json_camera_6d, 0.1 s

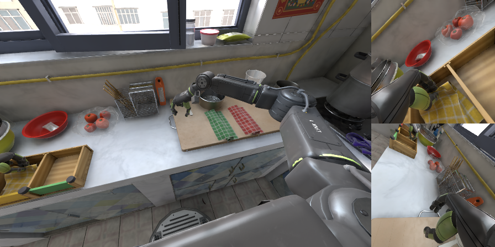R -24 -53 653, -1 67 74, -96 -21 18, 44, tips 15 17 124, 24 76 125, 6 76 125, -10 40 66, -21 39 60. L -729 202 553, -1 66 75, 25 73 -64, 0, tips 17 -45 121, 23 -59 125, 4 -56 124, -10 -43 56, -22 -42 51. Base. Head -15 48. Camera 605, 0 -67 -74
{"right": {"position": [-0.024, -0.053, 0.653], "rotation": [-0.273, 0.713, -0.646, -0.962, -0.207, 0.179], "gripper": 0.044, "thumb": [0.015, 0.017, 0.124], "index": [0.024, 0.076, 0.125], "middle": [0.006, 0.076, 0.125], "ring": [-0.010, 0.040, 0.066], "little": [-0.021, 0.039, 0.060]}, "left": {"position": [-0.729, 0.202, 0.553], "rotation": [0.967, -0.187, 0.171, 0.253, 0.730, -0.635], "gripper": 0.000, "thumb": [0.017, -0.045, 0.121], "index": [0.023, -0.059, 0.125], "middle": [0.004, -0.056, 0.124], "ring": [-0.010, -0.043, 0.056], "little": [-0.022, -0.042, 0.051]}, "base": [0.000, 0.000, 0.000], "head": [-0.262, 0.837]}

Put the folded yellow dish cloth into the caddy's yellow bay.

{"right": {"position": [-0.024, -0.053, 0.654], "rotation": [-0.273, 0.713, -0.646, -0.962, -0.207, 0.178], "gripper": 0.044, "thumb": [0.015, 0.017, 0.124], "index": [0.024, 0.076, 0.125], "middle": [0.006, 0.076, 0.125], "ring": [-0.010, 0.040, 0.066], "little": [-0.021, 0.039, 0.060]}, "left": {"position": [-0.730, 0.207, 0.558], "rotation": [0.968, -0.186, 0.171, 0.253, 0.730, -0.635], "gripper": 0.000, "thumb": [0.019, -0.069, 0.108], "index": [0.020, -0.042, 0.118], "middle": [0.005, -0.043, 0.117], "ring": [-0.010, -0.043, 0.056], "little": [-0.022, -0.042, 0.051]}, "base": [0.000, 0.000, 0.000], "head": [-0.264, 0.837]}
